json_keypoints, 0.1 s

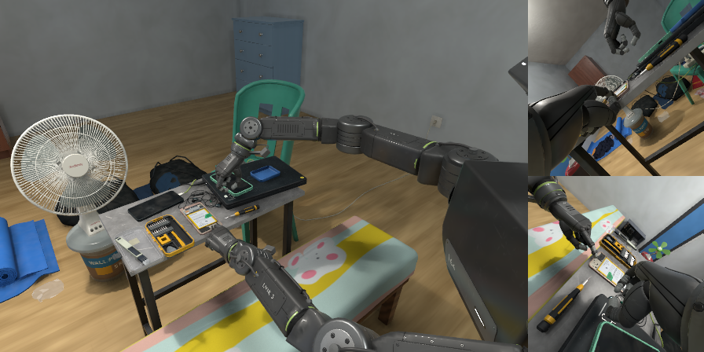R 626 -404 65, 0 0 -100, 75 66 0, 3, tips 14 28 90, 15 51 92, 6 37 62, -8 34 55, -18 32 50. L 629 -247 -18, 42 -41 -81, -58 56 -59, 0, tips 27 -66 79, 24 -92 102, 5 -34 54, -8 -31 50, -19 -32 46. Camera 416 414 602, 11 -86 -50, -99 -12 0
{"right": {"points": [626.8, -403.5, 185.0, 617.6, -411.3, 65.0, 634.9, -395.9, 64.9], "thumb": [14.4, 28.2, 90.5], "index": [15.1, 51.0, 91.7], "middle": [5.6, 36.9, 61.7], "ring": [-8.0, 33.7, 55.3], "little": [-18.2, 32.5, 50.4]}, "left": {"points": [578.7, -197.9, 79.3, 623.4, -241.5, -23.6, 635.1, -252.7, -11.9], "thumb": [27.1, -65.7, 79.0], "index": [24.2, -92.3, 102.0], "middle": [4.8, -34.1, 53.7], "ring": [-8.3, -31.2, 49.6], "little": [-18.6, -31.7, 45.9]}}

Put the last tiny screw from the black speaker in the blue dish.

{"right": {"points": [654.4, -341.6, 178.8, 645.9, -350.0, 58.8, 661.6, -333.1, 58.7], "thumb": [14.5, 27.6, 90.4], "index": [15.1, 50.5, 91.6], "middle": [5.5, 36.9, 61.5], "little": [-18.1, 32.5, 50.5]}, "left": {"points": [578.8, -198.4, 78.0, 623.2, -241.5, -25.3, 634.9, -252.7, -13.6], "thumb": [27.0, -65.7, 79.0], "index": [24.3, -88.6, 103.3], "middle": [4.8, -34.1, 53.6], "ring": [-8.4, -31.4, 49.5], "little": [-18.1, -31.5, 46.4]}}
